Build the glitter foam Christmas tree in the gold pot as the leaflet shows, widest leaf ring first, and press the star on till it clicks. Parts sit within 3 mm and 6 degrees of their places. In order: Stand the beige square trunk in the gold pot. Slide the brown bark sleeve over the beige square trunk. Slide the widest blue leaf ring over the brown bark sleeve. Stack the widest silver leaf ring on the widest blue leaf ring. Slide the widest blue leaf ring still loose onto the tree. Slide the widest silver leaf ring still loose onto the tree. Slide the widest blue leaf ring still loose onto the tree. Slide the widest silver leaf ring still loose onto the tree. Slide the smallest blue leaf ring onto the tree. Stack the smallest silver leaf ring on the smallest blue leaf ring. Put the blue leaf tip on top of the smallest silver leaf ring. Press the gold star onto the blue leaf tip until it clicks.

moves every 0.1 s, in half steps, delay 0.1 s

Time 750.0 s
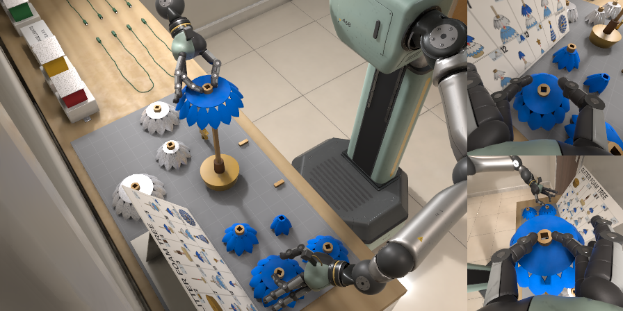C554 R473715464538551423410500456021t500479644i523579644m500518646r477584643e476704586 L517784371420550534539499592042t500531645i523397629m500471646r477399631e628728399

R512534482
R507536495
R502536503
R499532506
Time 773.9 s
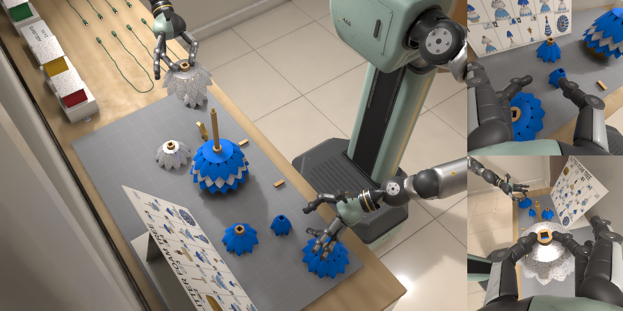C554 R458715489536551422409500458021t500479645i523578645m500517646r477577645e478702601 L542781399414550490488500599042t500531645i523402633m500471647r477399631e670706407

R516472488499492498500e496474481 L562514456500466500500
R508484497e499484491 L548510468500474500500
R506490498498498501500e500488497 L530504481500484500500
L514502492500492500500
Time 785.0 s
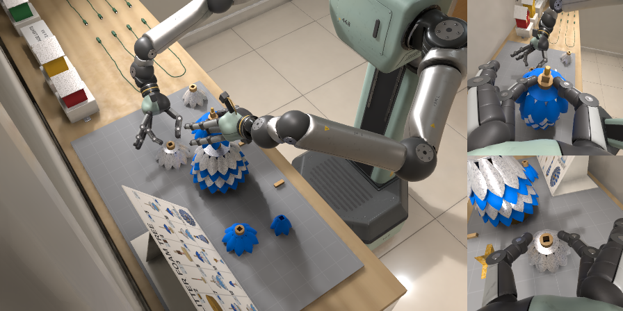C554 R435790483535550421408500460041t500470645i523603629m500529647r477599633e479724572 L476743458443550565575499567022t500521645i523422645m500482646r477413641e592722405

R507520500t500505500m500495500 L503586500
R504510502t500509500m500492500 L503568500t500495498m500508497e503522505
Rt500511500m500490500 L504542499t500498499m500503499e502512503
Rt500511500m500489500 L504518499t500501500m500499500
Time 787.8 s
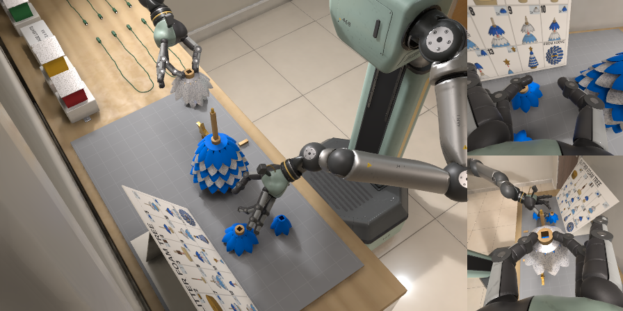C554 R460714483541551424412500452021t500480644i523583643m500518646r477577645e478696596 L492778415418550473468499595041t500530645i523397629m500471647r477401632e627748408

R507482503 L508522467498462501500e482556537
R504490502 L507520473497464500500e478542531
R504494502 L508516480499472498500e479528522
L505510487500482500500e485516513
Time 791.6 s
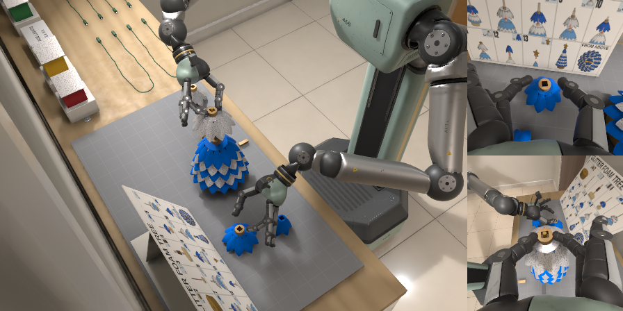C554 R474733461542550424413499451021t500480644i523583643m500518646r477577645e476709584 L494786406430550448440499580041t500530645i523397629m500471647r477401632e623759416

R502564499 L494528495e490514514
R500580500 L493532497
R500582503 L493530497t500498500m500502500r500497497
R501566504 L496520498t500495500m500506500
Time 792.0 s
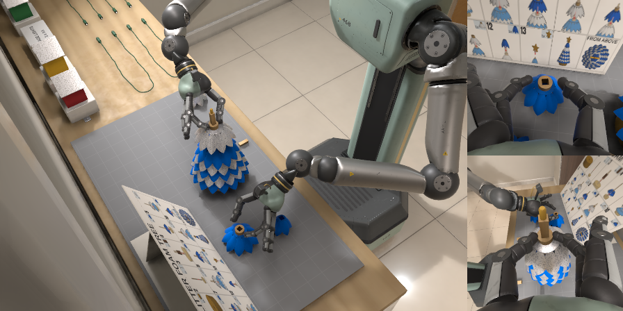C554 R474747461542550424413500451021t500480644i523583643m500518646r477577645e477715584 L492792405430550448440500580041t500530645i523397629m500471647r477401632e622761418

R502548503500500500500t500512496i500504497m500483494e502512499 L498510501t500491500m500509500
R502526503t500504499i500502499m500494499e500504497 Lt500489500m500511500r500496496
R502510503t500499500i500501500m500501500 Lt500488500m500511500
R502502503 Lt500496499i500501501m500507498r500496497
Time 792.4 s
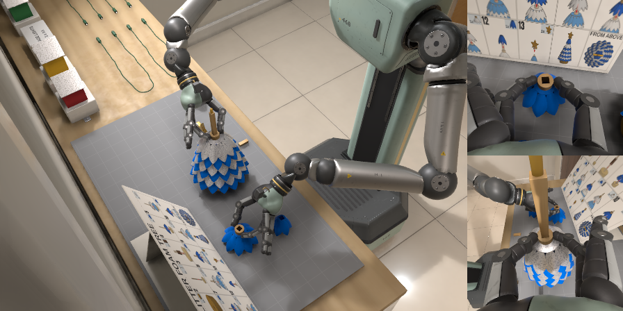C554 R474756461542550424413500451022t500480645i523583644m500519647r477577645e478719585 L492794405430550448440499580024t500522645i523397629m500480647r477402633e621762419

R500500507t500499500 Lt500492497i500505504m500515494r500499499
R491492519t500499500m500500499 Lt500487494i500506505m500524489r500502502
R483486532t500498500i500503498m500501500r500505498 Lt500485493i500506505m500523489r500506505
R475482552500504500500t500495500i500504497m500505500r500506497 L501490502t500483493i500506505m500525489r500506505
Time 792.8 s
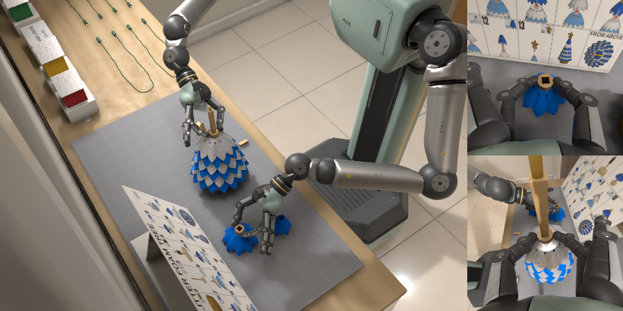C554 R472755464542550424413500451025t500478645i523584643m500520646r477578645e478719586 L492794405430550448440499580021t500521645i523402633m500482646r477402633e621762419

R474488570500508500500t500492500i500511493m500508500r500514492 L501478502500502500500i500506505r500506505
R474506585500516500500i500512492m500507500r500516490 L504458502500508500500t500484494i500507505r500506504
R481524590500522500500i500511492r500515491 L503442505500516500500i500507504
R482534596500526500500i500507494r500511492e533514609 L501432509500526500500i500506504r500503502e517504503
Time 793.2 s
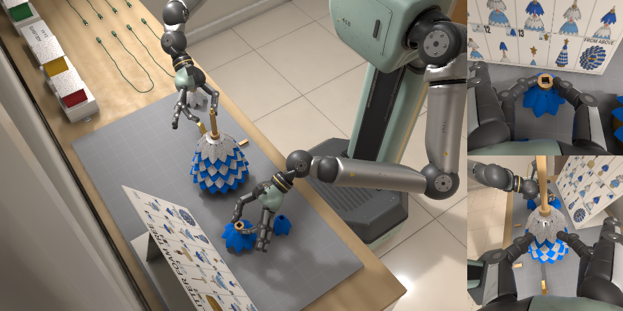C554 R466755479535551421409500460039t500471645i523595636m500528646r477593636e479719600 L492788405428550451443499582020t500520644i523409639m500482646r477410639e622762419

R484536598500528500500r500506495e540506609 L500432514500532500500i500507504r500505503e512518516
R482538596500528500500t500499500i500504496e547500601 L501438519500534500500e502518516
R481540597499530498500i500503498r500502498e551494596 L502442520500536500500
R481538594499530498500i500505495e553484588 L501446522500538500500i500503501r500502501
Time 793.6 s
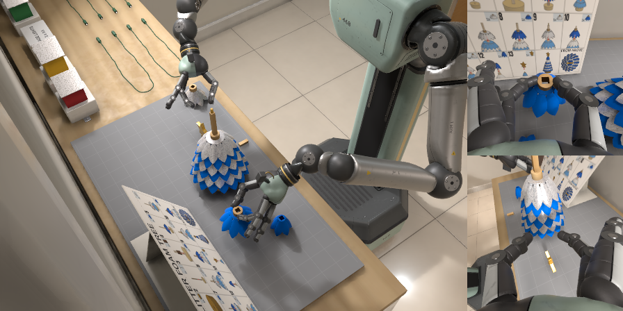C554 R462764500517551415402500480041t500470645i523597634m500528646r477601630e489720624 L491774409419549469465500594020t500520644i523417643m500482646r477414642e625764420

R481540594500528500500i500504496r500501499 L498446518500538500500
R481540597500528500500i500504497 L497446520502538499500i500503501r500502501
R484536598498528501500 L497446520502538499500i500503501r500502501
R486538601498530501500 L498442521500538500500
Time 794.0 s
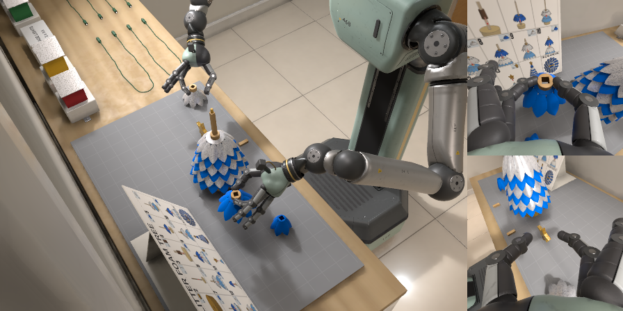C554 R457773521498550414400500502041t500470645i523602629m500529646r477602629e501715642 L491762414413550493492500600020t500520644i523420644m500482646r477416643e623758415

R488538597500530500500 L499444523500536500500
R486538591500528500500 L501442522500536500500r500502501
R485536582500526500500 L499442520502538499500
R485526562500520500500 L498444521502538499500
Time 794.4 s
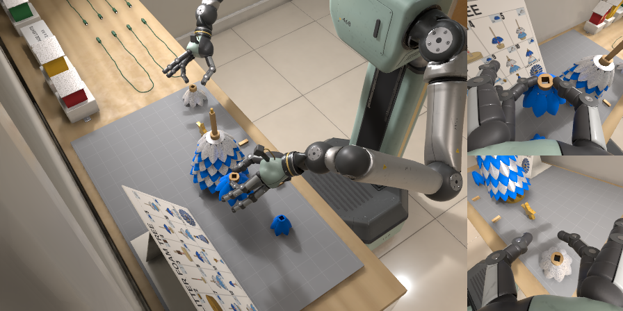C554 R453782544478550416403500526041t500470645i523603629m500529646r477602629e513704654 L490749420416550520523500597020t500520644i523422645m500482646r477418644e616748409

R489516543500512500500 L495444521500538500500e458446479
R495508521500506500500 L495442521500538500500e459436477
R502502506 L496442522500536500500e461428476
L498444521500536500500e462420478
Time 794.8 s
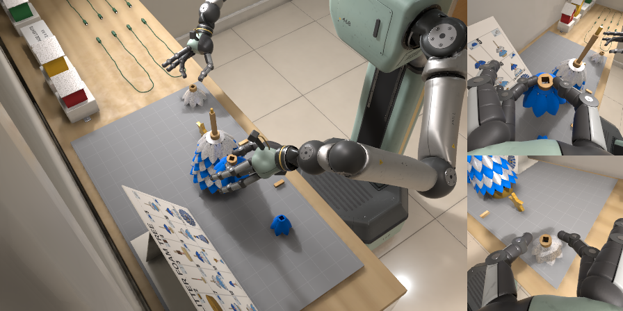C554 R451785550473550418405500531041t500470645i523603629m500529646r477602629e515702655 L489738424423550540546499589020t500520644i523422645m500482646r477419644e609739405

L498446518500538500500e463414482
L498442518500538500500e457410489
L497444520500536500500e452406495
L495442523500536500500e446404507
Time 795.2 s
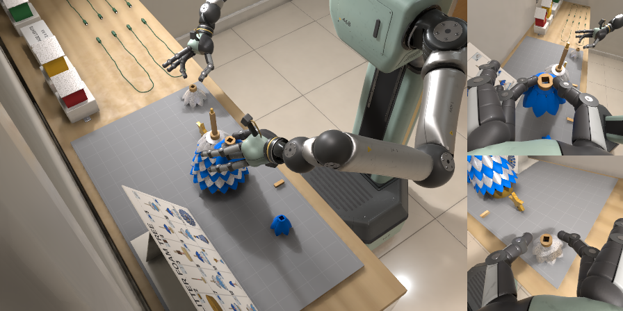C554 R452785550473550418405500531041t500470645i523603629m500529646r477602629e515702655 L488726429437550560569499572020t500520644i523422645m500482646r477419644e601721402

L496444525500536500500e440400516
L496448525500534500500e435398529
Re500504500 L495450521500532500500e433396538
L499464516500522500500e448418537
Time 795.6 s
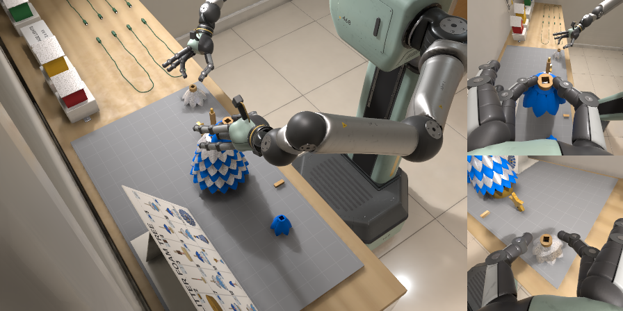C554 R452784550473550418405500531041t500470645i523603629m500529646r477602629e515702654 L487714435455549575586499552020t500520644i523422645m500482646r477419644e589700405

L503478508500512500500e471450525
L505488507500508500500e484464516
L506496501
L504498502
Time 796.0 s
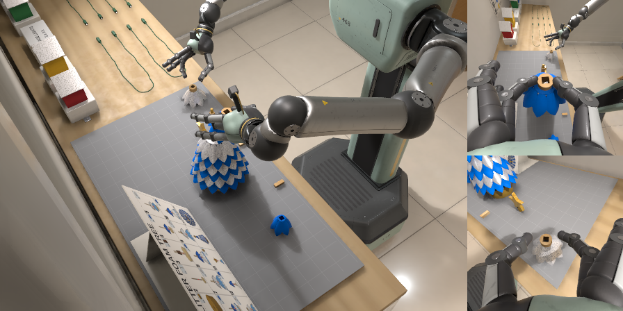C554 R452784550473550418405500531041t500470645i523603629m500529646r477602629e515702655 L487710436463550578590499543020t500520644i523422645m500482646r477419644e582686410

hold
hold
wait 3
L506500501
R502498499 L507500500
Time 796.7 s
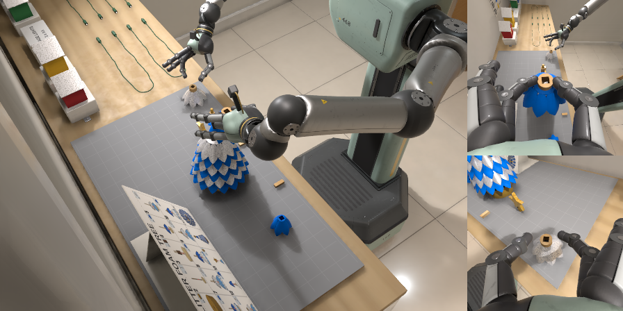C554 R452785550473550418405500531041t500470645i523603629m500529646r477602629e515702655 L487710437463550578590499543020t500520644i523422645m500482646r477419644e582686410

hold
hold
hold
L496500515500502500500
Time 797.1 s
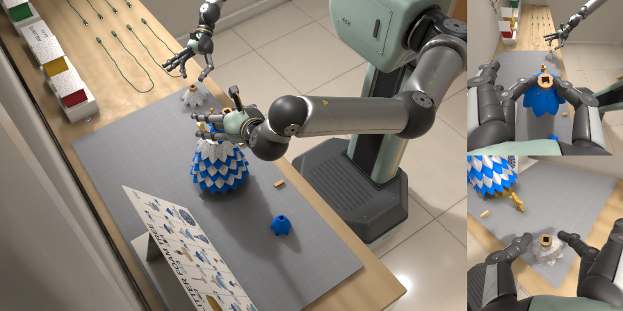C554 R451785550473550418405500531041t500470645i523603629m500529646r477602629e515702655 L487710436463550578590499543020t500520644i523422645m500482646r477419644e583686410

L487500534e493498505
L473502556498504501500e492504503
L465508569e487506506
L465522569500502500500e480516509
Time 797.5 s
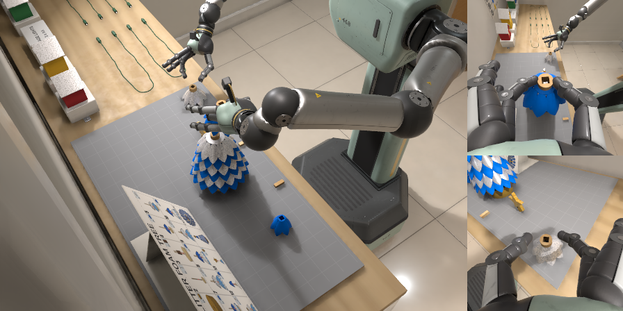C554 R451785550473550418405500531041t500470645i523603629m500529646r477602629e515702655 L481712447465550579591500541020t500520644i523422645m500482646r477419644e581687411

L470534558
R503498498 L479540539
L489544523501500502500
L497542510
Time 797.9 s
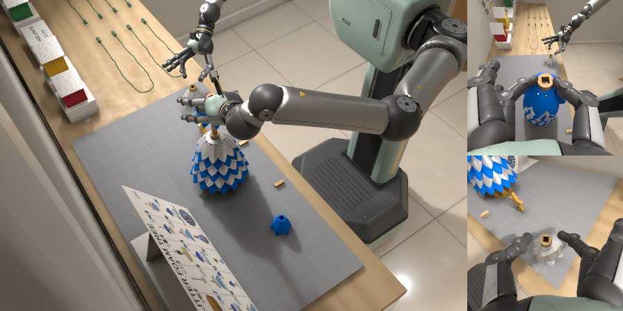C554 R451785550473550418405500531041t500470645i523603629m500529646r477602629e515702655 L476719457465550579591499540020t500520644i523422645m500482646r477419644e578692412

L501538504
L503536500
L504534499
L506526501
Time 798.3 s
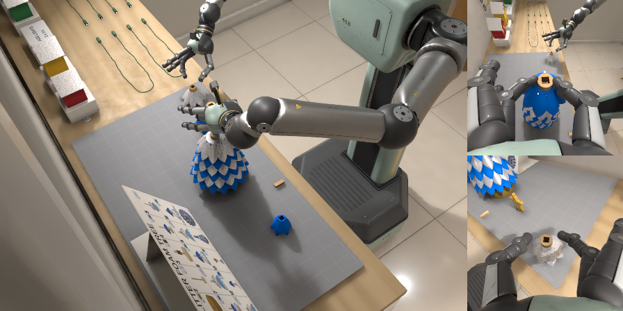C554 R452785550473550418405500531041t500470645i523603629m500529646r477602629e515702655 L475728458465550579591500540020t500520644i523422645m500482646r477419644e577697411

L506516501
hold
hold
L503498500
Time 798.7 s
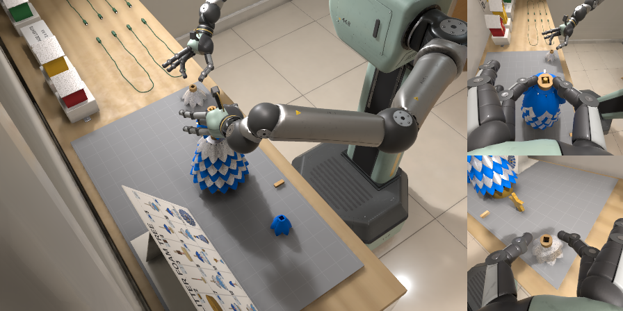C554 R452785550473550418405500531041t500470645i523603629m500529646r477602629e515702655 L476731458465550579591500540020t500520644i523422645m500482646r477419644e578700411

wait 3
L503498498
hold
hold
L503496500
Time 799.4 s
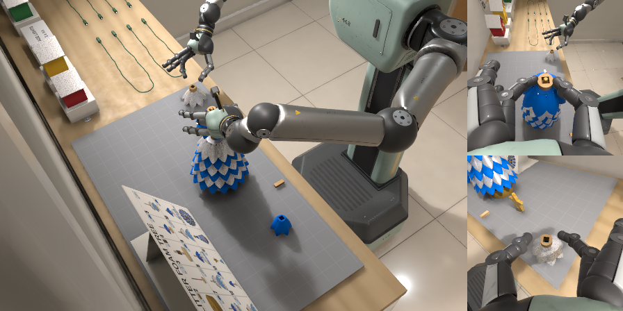C554 R452785550473550418405500531041t500470645i523603629m500529646r477602629e515702655 L475731458465550579591500540020t500520644i523422645m500482646r477419644e578700411

hold
hold
R502504499 L504508499
R502510496 L504522499
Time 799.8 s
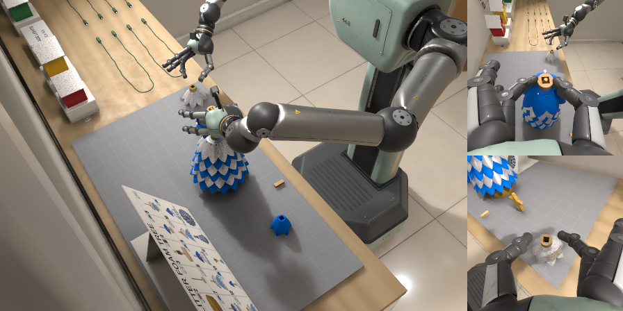C554 R451785550473550418405500531041t500470645i523603629m500529646r477602629e515702655 L475731458465550579591500540020t500520644i523422645m500482646r477419644e578700411

R500520493 L503546500
R499530491 L503564500
R500532493 L503568500
R499526496t500501500m500499500 L506562501
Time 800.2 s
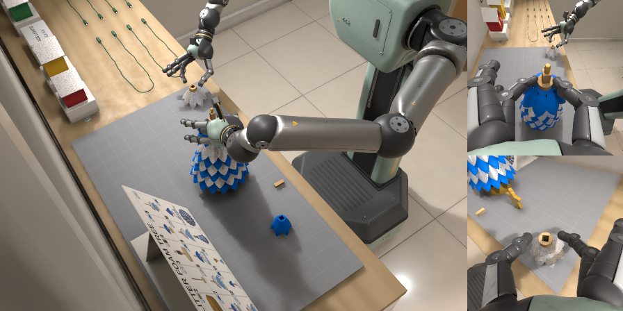C554 R451790548473550418405500531041t500470645i523603629m500529646r477602629e513706653 L475742458465550579592500540020t500520644i523422645m500482646r477419644e578705411

R500516497t500505500m500496500 L506542501
R502508499t500508500m500492500 L504522499t500488496m500519493r500501500
Rt500511500m500490500 L504510499t500496499m500507498
Rt500512500m500489500 Lt500501500m500499500r500499500
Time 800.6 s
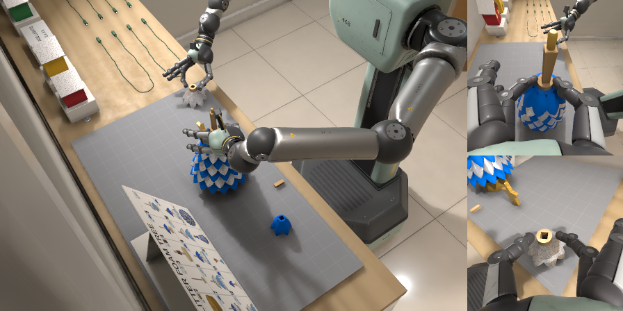C554 R450794548473550418405500531028t500476645i523603629m500522646r477602629e511709652 L476751458465550579591500540021t500521645i523422645m500482647r477420644e578710411

Rt500502500m500498500 Lr500499500
Rt500505498i500496503m500491497r500498502 Lt500501500
Rt500511495i500494505m500481492r500496504 Lt500501500m500500499
Rt500514494i500494505m500477490r500494505 Lt500503500m500498500
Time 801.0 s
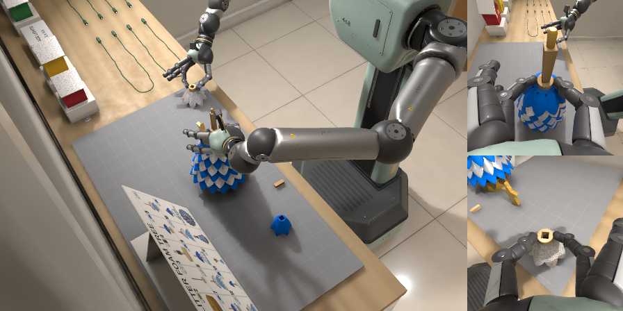C554 R450794548473550418405500531022t500479645i523600631m500519646r477602630e511709652 L476751458465550579591500540024t500522645i523422645m500480647r477419644e578710411

Ri500494505r500494505 Lt500507500i500492496m500492500r500493496
Rt500515494i500494505m500477490r500494505 Lt500511500i500486493m500490500r500489493
Ri500493505r500493505 Lt500512500i500486492m500492500r500488492
Ri500493504r500493505 Lt500505500i500487491m500496500r500489492
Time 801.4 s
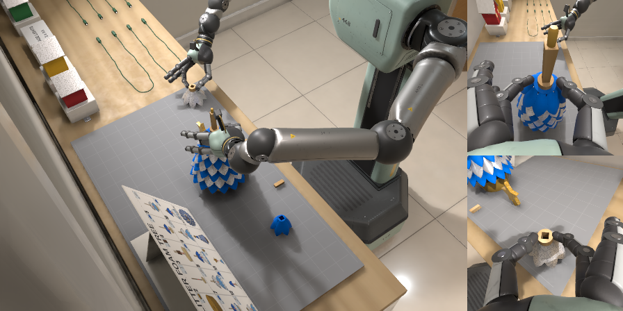C554 R450794548473550418405500531021t500480644i523594637m500519646r477595636e511709652 L476751458465550579591500540040t500530645i523412640m500473646r477411640e578710411

Ri500494504r500493504 Lt500499500i500489491m500499500r500489492
Ri500493504r500493504 L504496499t500498500i500491493r500492493
Ri500493504r500493504 L507494493t500498500r500495496
Ri500496502r500493504 L511490480
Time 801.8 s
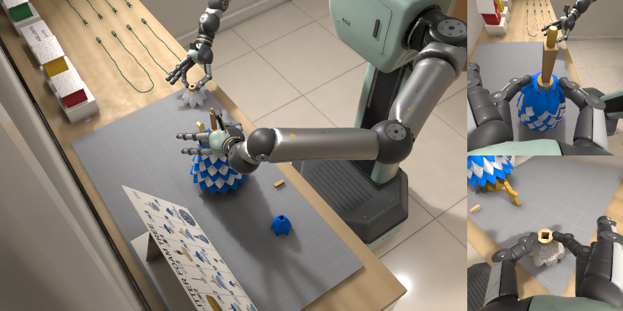C554 R450794548473550418405500531021t500480644i523585642m500519646r477586641e511709652 L476751458465550579591500540044t500532645i523399630m500470646r477400631e578710411

Ri500497501 L522484465
L532484452
R504492499i500497501 L544498444500498500500
R503482498500498500500i500497501r500499500 L551518441
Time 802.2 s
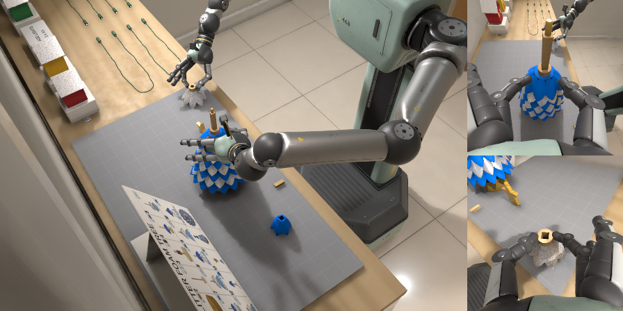C554 R450794548473550418405500531021t500480644i523581644m500519646r477580644e511709652 L480748449465550579591500541043t500531645i523398629m500470646r477398630e581708409

R503460493501492502500 L560540440500496500500
R504442485501486502500 L565556439500494500500r500500499
R505428472500480500500r500498501 L568560440e555516481
R507420458500474500500 L569560441502496499500r500499499
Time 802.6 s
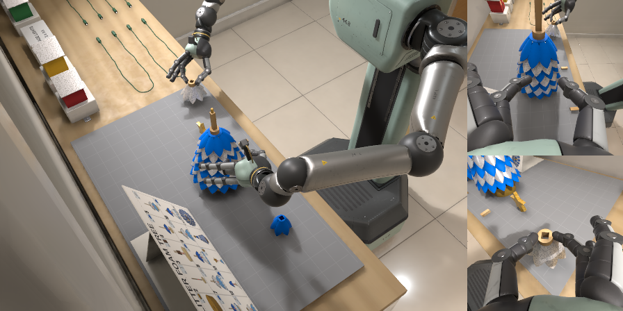C554 R451785546479551416403500524021t500480644i523578645m500519646r477579644e512706653 L493758436462550578590500544043t500531645i523398629m500470646r477399631e593712403

R507420444500470500500 L567562442500494500500
R507422434500470500500 L567564442500494500500r500497498
R506424429500472500500 L569564441500494500500r500497497
R506426429500472500500 L568562444500494500500r500498498
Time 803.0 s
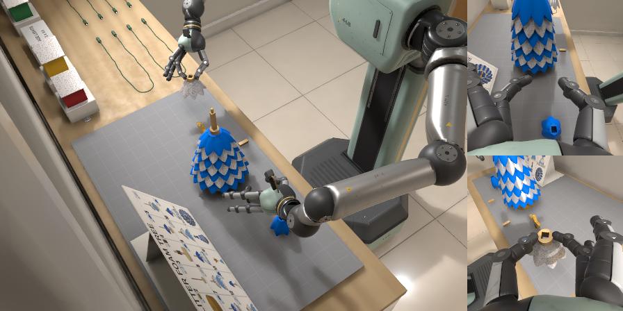C554 R452768533497550414400499503021t500480644i523578645m500519646r477577645e508708650 L507772423459550576588500548043t500531645i523398629m500470646r477399631e605716400

R511422429500470500500e442524439 L567560445500496500500
R512420427500470500500 L558552451500496500500
R512424427500472500500 L546540465
R512426427500472500500 L534528478500498500500
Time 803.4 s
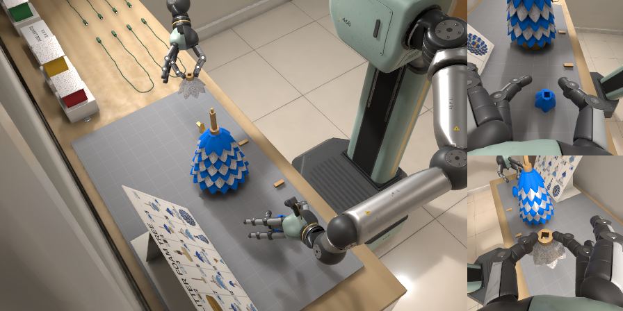C554 R454749515518550415402500479021t500480644i523578645m500519646r477577645e494714634 L521785410456550575586500551043t500531645i523398629m500470646r477397629e613719398

R512424430500470500500 L517512490
R511424433500470500500
R511422429500472500500
R509424427500472500500
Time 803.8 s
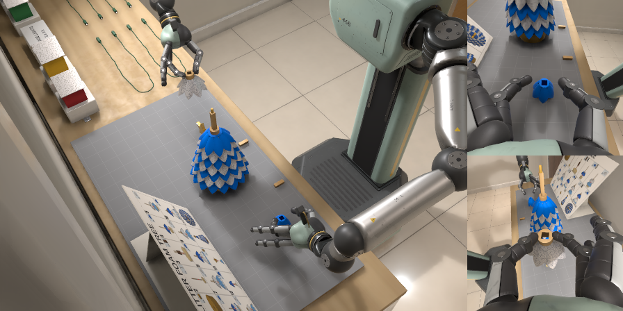C554 R456735501534550420408500460021t500480644i523578645m500519646r477577645e484712618 L523787409455549575586500551043t500531645i523398629m500470646r477397629e614719398

R511426426500472500500e469422380
R512428427500472500500e484396384
R513428432501474502500e501382381
R509436440501476502500e515390376
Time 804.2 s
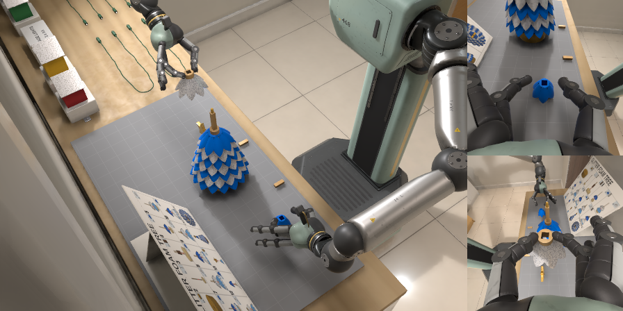C554 R458719485551550430419500441021t500480644i523578645m500519646r477577645e477696594 L523787409456549575586500551043t500531645i523398629m500470646r477397629e614719398

R505454459501484502500
R503472476498492501500 L502498503
R501486492498496501500
R502492499
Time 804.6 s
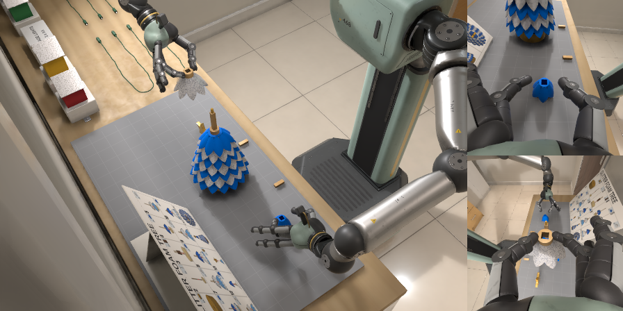C554 R459710477558550436426500433021t500480644i523578645m500519646r477577645e481678573 L523787408456549575586500551043t500531645i523398629m500470646r477397629e614719398

R503496500500498500500
hold
hold
hold
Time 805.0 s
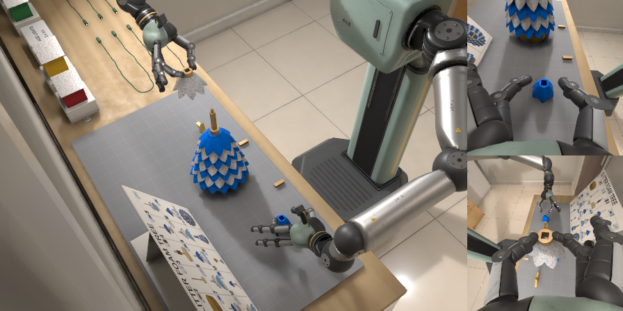C554 R459710476558550436427500432021t500480644i523578645m500519646r477577645e481677572 L523787409456549575586500551043t500531645i523398629m500470646r477397629e614719398

hold
hold
R503500505 L501498504
R505502507 L499498506
L499496506
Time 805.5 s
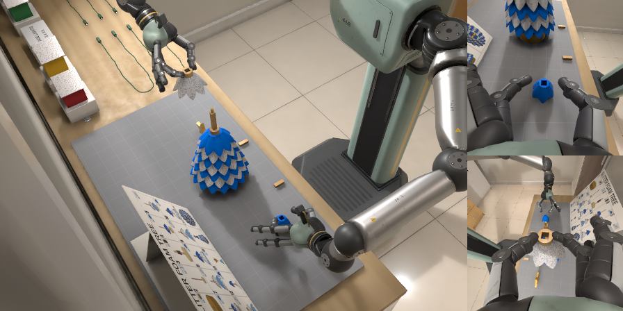C554 R459710477558550436426500432021t500480644i523578645m500519646r477577645e481677572 L523787409456549575586500551043t500531645i523398629m500470646r477397629e614719398

hold
hold
hold
R513498491
R527498476
